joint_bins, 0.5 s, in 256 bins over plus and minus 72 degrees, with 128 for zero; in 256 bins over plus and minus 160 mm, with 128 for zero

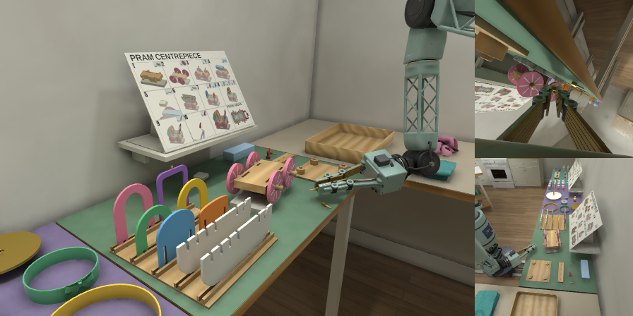R joints 46 73 122 87 81 -35, 631 -143 51, 64 76 -14, -75 57 -32, 10. Torso joints 192. Base. Camera 302 731 462, 57 -75 -34, -80 -61 0

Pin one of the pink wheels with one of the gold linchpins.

116 112 121 108 107 120 0 128 128 128 128
